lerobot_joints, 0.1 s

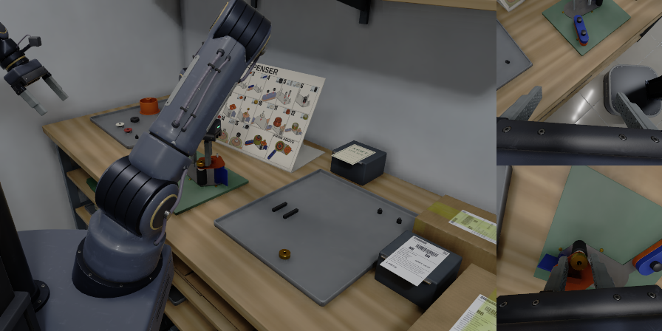R joints 26 32 31 102 -43 60 -135, 460 -248 93, 0 0 -100, 30 95 0, 33. L joints 17 34 22 73 3 76 -91, 538 172 225, -2 -57 -82, -100 4 0, 110. Torso joints 480. Base. Camera -522 -411 607, 88 3 -47, 3 -100 0
{"right_j1.pos": 25.6, "right_j2.pos": 31.5, "right_j3.pos": 31.3, "right_j4.pos": 101.9, "right_j5.pos": -42.7, "right_j6.pos": 59.5, "right_j7.pos": -135.1, "right_grip.pos": 30, "left_j1.pos": 17.4, "left_j2.pos": 33.8, "left_j3.pos": 22.3, "left_j4.pos": 73.4, "left_j5.pos": 2.9, "left_j6.pos": 75.6, "left_j7.pos": -91.2, "left_grip.pos": 100, "t1.pos": 479.9, "forward.pos": 0.0, "left.pos": 0.0, "turn_left.pos": 0.0}

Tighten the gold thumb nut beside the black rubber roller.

{"right_j1.pos": 26.2, "right_j2.pos": 32.0, "right_j3.pos": 32.1, "right_j4.pos": 102.0, "right_j5.pos": -43.6, "right_j6.pos": 59.6, "right_j7.pos": -140.1, "right_grip.pos": 30, "left_j1.pos": 17.4, "left_j2.pos": 33.8, "left_j3.pos": 22.3, "left_j4.pos": 73.4, "left_j5.pos": 2.9, "left_j6.pos": 75.6, "left_j7.pos": -91.2, "left_grip.pos": 100, "t1.pos": 480.0, "forward.pos": 0.0, "left.pos": 0.0, "turn_left.pos": 0.0}
